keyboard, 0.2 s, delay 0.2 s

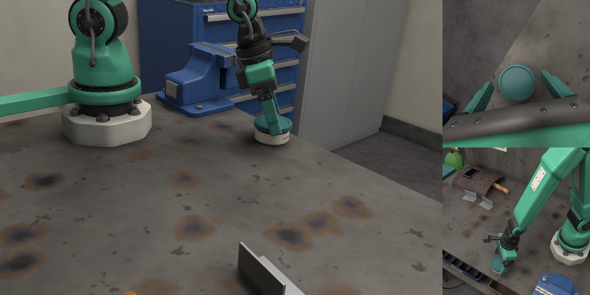R 115 311 773, 34 94 -3, -8 0 -100, 96. Camera 359, 2 44 90, 100 -4 0

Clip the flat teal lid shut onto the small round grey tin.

> a3 r13
